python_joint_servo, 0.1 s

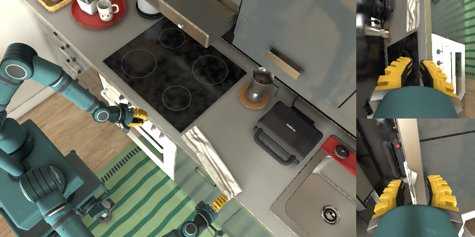R joints -80 -84 -96 81 162 -14 3, 529 -673 896, 98 -5 -21, -21 1 -98, 44. L joints -44 46 -5 115 30 -26 67, 519 -201 1008, 67 -46 -59, -57 19 -80, 16. Torso joints 105. Camera 170 -710 2226, 34 30 -89, 71 -71 3
right.servo_j([-1.399, -1.460, -1.675, 1.414, 2.826, -0.237, 0.054])
right.gripper.move(0.044)
left.servo_j([-0.773, 0.802, -0.081, 2.009, 0.522, -0.458, 1.171])
left.gripper.move(0.016)
torso.move(0.105)

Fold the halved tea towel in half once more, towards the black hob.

right.servo_j([-1.402, -1.457, -1.668, 1.402, 2.825, -0.247, 0.057])
right.gripper.move(0.030)
left.gripper.move(0.014)
